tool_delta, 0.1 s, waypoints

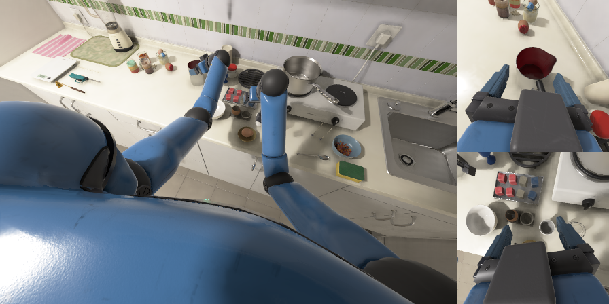R 125 474 493, -1 82 57, 100 0 1, 94. L -160 529 790, -59 56 58, 70 0 71, 94. Camera 632, 0 89 46, 100 0 0

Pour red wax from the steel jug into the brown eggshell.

R499500500 L500500521499499499500
